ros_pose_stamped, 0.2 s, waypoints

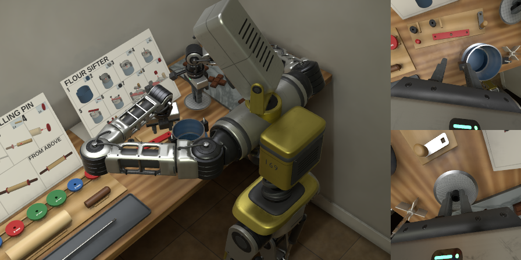R 493 -165 67, 0 0 -100, 96 -29 0, 18. L 386 103 173, 27 -17 -95, -51 -86 0, 42. Base. Camera -673 900 1475, 53 -47 -71, -71 -71 -6
right_pose: {position: {x: 0.4933, y: -0.1645, z: 0.0668}, orientation: {x: 0.802, y: 0.597, z: 0.000, w: 0.002}}
right_gripper: {position: 0.0178}
left_pose: {position: {x: 0.3855, y: 0.1026, z: 0.1734}, orientation: {x: 0.951, y: -0.262, z: 0.155, w: 0.044}}
left_gripper: {position: 0.0420}
base: {forward: 0.0000, left: 0.0000, turn_left: 0.000}

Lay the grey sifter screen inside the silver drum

right_pose: {position: {x: 0.4727, y: -0.1377, z: 0.1046}, orientation: {x: 0.802, y: 0.597, z: -0.002, w: 0.001}}
right_gripper: {position: 0.0000}
left_pose: {position: {x: 0.3972, y: 0.1104, z: 0.1713}, orientation: {x: 0.925, y: -0.341, z: 0.157, w: 0.058}}
